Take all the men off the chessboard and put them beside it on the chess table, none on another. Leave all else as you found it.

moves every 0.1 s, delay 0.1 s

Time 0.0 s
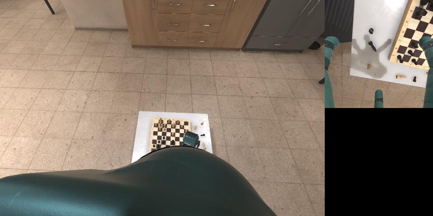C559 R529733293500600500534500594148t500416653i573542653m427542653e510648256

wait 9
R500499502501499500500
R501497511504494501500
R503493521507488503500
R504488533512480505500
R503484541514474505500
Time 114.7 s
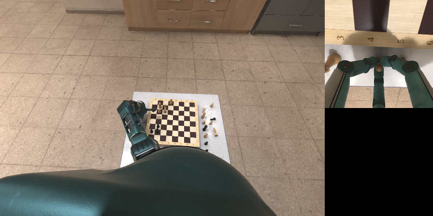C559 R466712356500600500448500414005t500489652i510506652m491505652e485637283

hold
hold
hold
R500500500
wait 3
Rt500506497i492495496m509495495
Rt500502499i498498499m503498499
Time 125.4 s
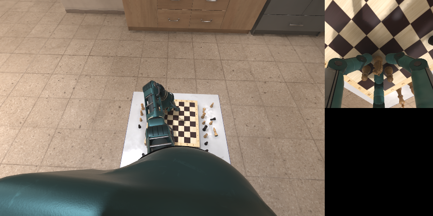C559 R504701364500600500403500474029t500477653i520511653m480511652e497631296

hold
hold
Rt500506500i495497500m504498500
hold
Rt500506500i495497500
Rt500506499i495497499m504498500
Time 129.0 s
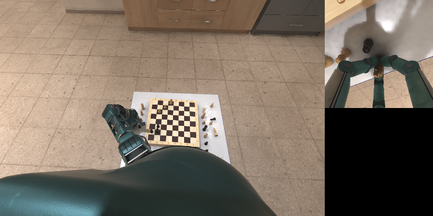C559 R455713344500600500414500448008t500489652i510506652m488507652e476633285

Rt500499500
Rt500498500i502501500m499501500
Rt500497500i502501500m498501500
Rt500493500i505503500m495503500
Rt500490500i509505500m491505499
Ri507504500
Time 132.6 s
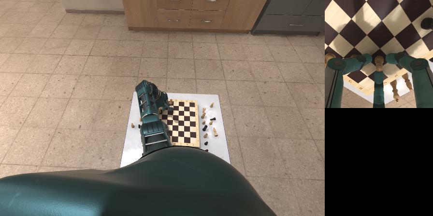C559 R496700365500600500403500476029t500477652i520512652m480511653e493628298

hold
Rt500505500i496498500m505497500
Rt500504500i496498500m505497500
Rt500504500i496498500m505497500
Rt500505500i496498500m505497500
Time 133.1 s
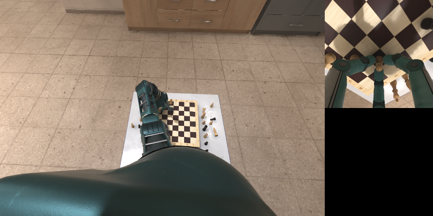C559 R496700365500600500403500476015t500485652i514508652m487507653e493628298

Rt500504500i496498500m505497500
Rt500505500i496498500m505497500
Rt500501500i498499500m503498500
Rt500503498i495497497m505497496
Rt500507496i490494494m510494493
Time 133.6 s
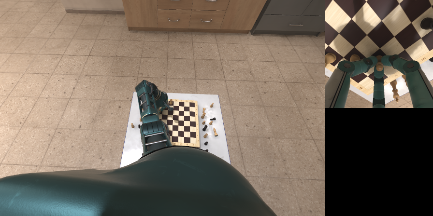C559 R496700365500600500403500476008t500488653i512507653m491505653e493628298

R499500500t500510495i487493492m513493491
R496495499
R490490498500499500500m512493493
R481489496500493500500i489493493
R473490494500486500500
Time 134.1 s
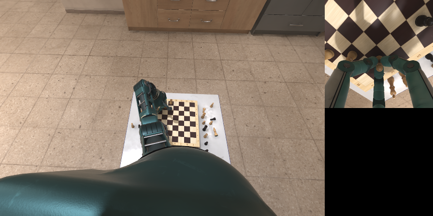C559 R492697364500600500404500472005t500489652i511506652m492505652e491630296

R469492493500482500500
R468495492500481500500
R467496492500481500500
R467498492500481500500
R467500493500481501500
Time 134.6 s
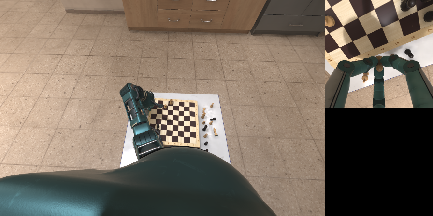C559 R475694360501600500419501442005t500489652i511506652m492505652e486633289

R467504492499481501500
R468507492500481500500
R469511492500482500500
R473518493500482500500
R478523495500481501500
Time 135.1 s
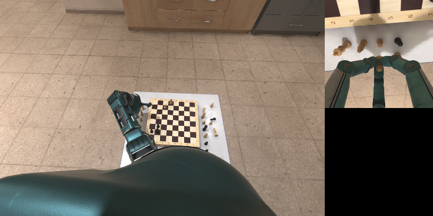C559 R458699356501600500443500418005t500489652i511506652m492505652e481634285

R487528498500481501500
R495529499500483501500
R500523499501489501500
R501515499
R501507499
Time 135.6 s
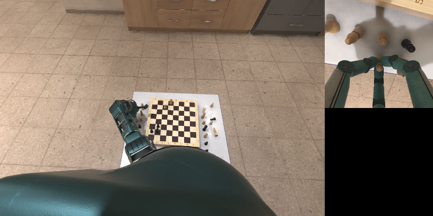C559 R455712355500600500464500407005t500489652i511506652m492505652e481635284

R501502500
hold
hold
R500500500t500506497i492495496m509495495
Rt500502499i497498499m503498499
Rt500499500i501500500m499500500
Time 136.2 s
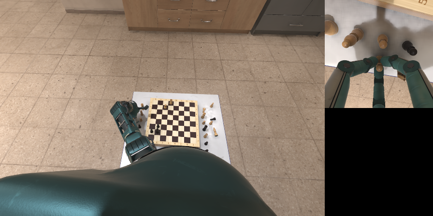C559 R455712355500600501464500407006t500489652i511506652m492505652e481635284

Rt500499500i501501500m499501500
Rt500498500i501501500m498501500
Rt500498500i502501500m498501500
Rt500494500i505503500m494504500
Rt500493500i507504500m492504500
Rt500494500i504502500
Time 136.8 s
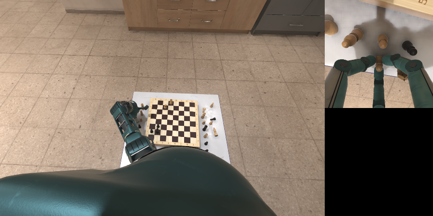C559 R455712355500600500464500407019t500482652i516509652m485508652e481635284

Ri502501500
R500498500
R500489500
R501479501
R507468503
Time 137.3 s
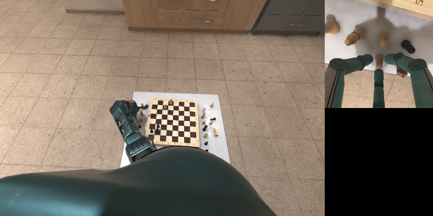C559 R455708355500600501464500407026t500479652i518510652m482511653e482636283

R516463506
R528467509
R538475513499499499500
R545482515
R547487516
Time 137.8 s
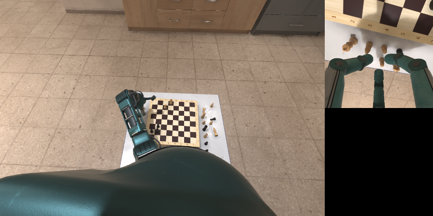C559 R471693361500600500465500406026t500479652i518510652m482511653e489638283

R548491516500500500500
R547493517
R548495516
R547496516
R542497515
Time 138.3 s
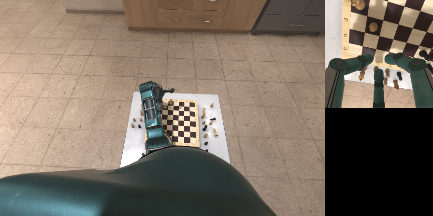C559 R496689369500600500465500406026t500479652i518510652m482511653e499636287

R534499513
R520500507
hold
hold
hold
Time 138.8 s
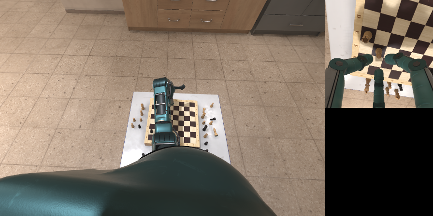C559 R505689373500600500465500406026t500479652i518510652m482511653e502635290

R499517500
R499531500
R499530499
R500517500
R500507500
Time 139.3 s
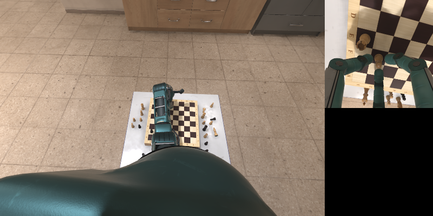C560 R505700372500600500465500406026t500479652i518510652m482511653e502635290

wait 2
Rt500502500i498499500m503498500
Rt500505500i496498500m505497500
hold
Rt500505500i496498500m505497500
Rt500505500i496498500m505497500
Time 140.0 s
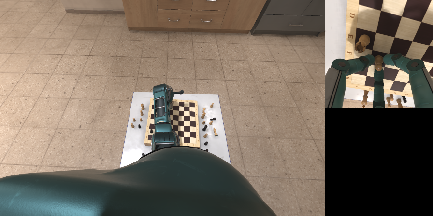C559 R505700373500600500465500406017t500483652i515509652m486508653e502635290

Rt500505500i496498500m505497500
Rt500505500i496497500m505497499
Rt500505500i495497500m506497499
Rt500502498i496498497m505497497
Rt500506496i492495494m509495494
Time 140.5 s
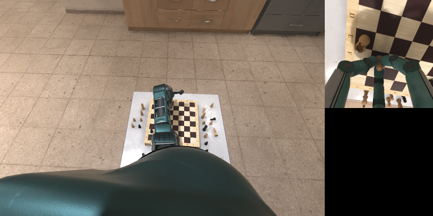C559 R505700373500600500465500406007t500489653i511507654m490506654e502635290

Rt500509494i487493491m513492491
Ri488493493
Rm512493493
R496496499
R490491498500499500500
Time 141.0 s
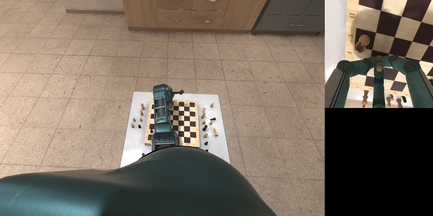C559 R505700373500600500465500406005t500489652i511506652m491505652e502635290

R478487496500498500500
R466486495500497500500
R456487494500496500500
R451490494500495500500
R447494494500495500500
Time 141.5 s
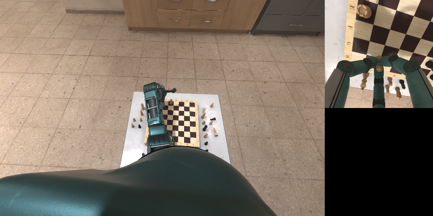C559 R489693370500600501469501405005t500489652i511506652m491505652e495636288

R446498495499494500500
R445503495499494501500
R448509495500494501500
R457521495500494500500
R469534496500495500500
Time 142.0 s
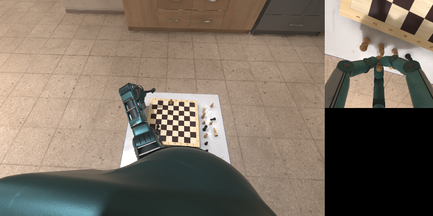C559 R461695367500600500480500402005t500489652i511506652m491505652e483632290

R485538499500496501500
R496536500500497501500
R501526501
R501516500501499500500
R501507500
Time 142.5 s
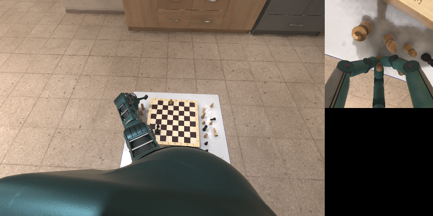C559 R455712367500600499485499401005t500489652i511506652m492505652e479626296

hold
hold
R500501500
hold
R500501500
hold
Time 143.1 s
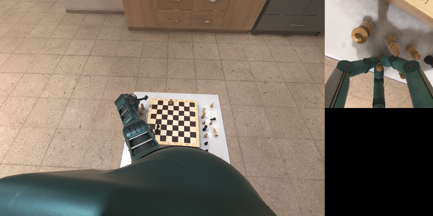C559 R455712367500600500486500401005t500489651i511506652m492505652e479626296

Rt500507497i491494495m510494495
Rt500503499i496497498m504498498
Rt500499500i501500500m499500500
hold
Rt500498500i501501500m499501500
Rt500498500i502501500m498501500
Rt500495500i504502500m496503500
Rt500492500i507504500m491505500
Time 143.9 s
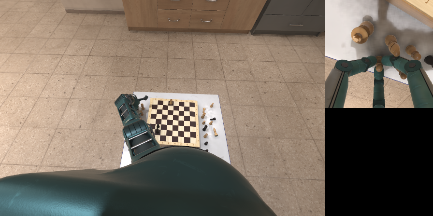C559 R455713367500600500486500401013t500485652i514508652m489507652e479626296

Ri505503500
Rm495503500
R500499500
R500491500
R501481499
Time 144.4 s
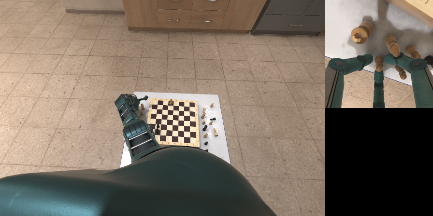C560 R455711367500600500486500401026t500479652i519511652m481511652e479627295

R507471500500501500500
R515464502500502500500
R526466505499503500500
R535473507499504500500
R542481509499505500500
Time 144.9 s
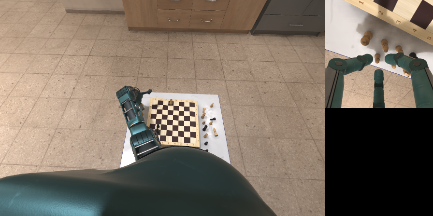C559 R465695369500600500481500402026t500479652i519511652m481511652e486633290

R544485511500506500500
R545489511500506500500
R545492511500505500500
R546493511500505500500
R546493511500505500500
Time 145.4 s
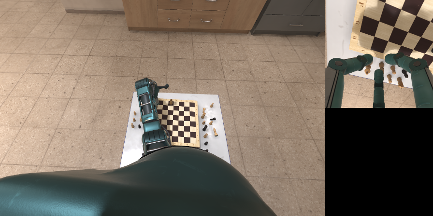C559 R489690374500600500472500404026t500479652i519511652m481511652e496633292

R546495511500504499500
R546496511500503499500
R543498511
R538500510500501500500
R524501507
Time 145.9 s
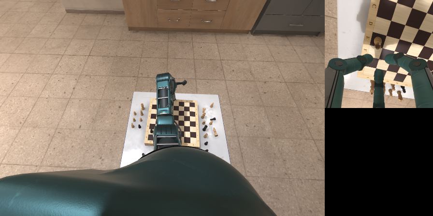C559 R512688380500600500467500406026t500479652i519511652m481511652e505630297

R510500503
hold
hold
R499516500
R498530500
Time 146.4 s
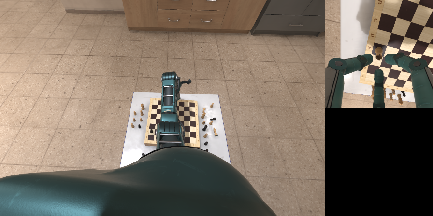C559 R514690381500600500467500406026t500479652i519511652m481511652e506629298

R499528499
R500516500
R500507499
hold
hold
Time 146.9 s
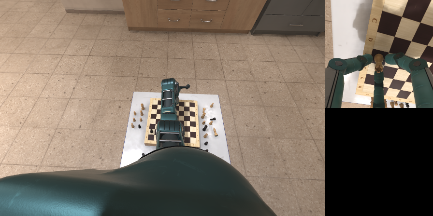C559 R514698380500600500467500406026t500479652i519511652m481511652e506628299

hold
R500500500t500504500i496498500m504498500
hold
Rt500504500m504498500
Rt500504500i496498500m504498500
Rt500504500i496498500m504498500
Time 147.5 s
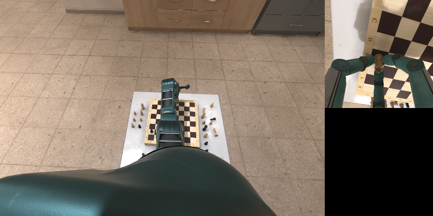C559 R514698380500600500467500406017t500484652i515508652m486508652e506628299

Rt500504500i496498500m504498500
Rt500504500i496498500m504497500
Rt500504500i496498500m504497500
R498498498t500499500i499500499m501499499
R495494495t500503498i495497497m506497496
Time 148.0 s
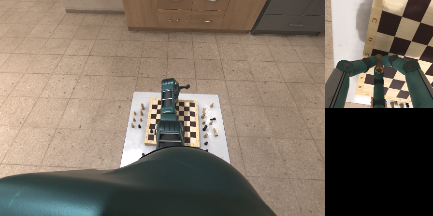C559 R514698380500600500467500406009t500487653i511506653m489506653e506629299

R487491488t500507496i490494494m510494494
R479489480500502500500t500509495i488493493m512493493
R472489472500504500500
R468490469500505500500t500508496
R466492467500505500500
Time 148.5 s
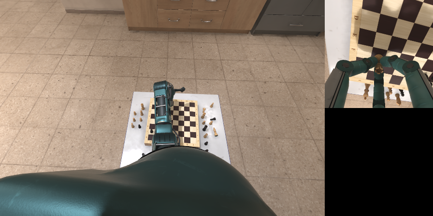C559 R502693369500600501463501407006t500489651i510506652m491505652e501637287

R465495466499506500500
R465497465499506500500
R464498465499506500500
R464499465499506500500
R464501466499506500500
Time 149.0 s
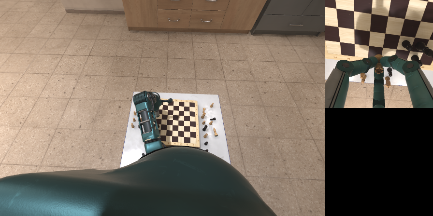C559 R484691351500600501453501412006t500489651i510506652m491505652e495643273

R465505467499506501500
R466509467499505501500
R469516470500505500500
R475527476500506500500
R484534484499505500500
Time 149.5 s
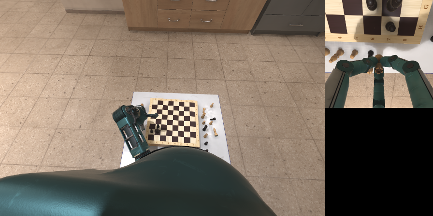C559 R467698335500600501444501417006t500489651i510506652m491505652e492645264

R494536493499504500500
R499530498
R500520499500501501500
R500510500
hold
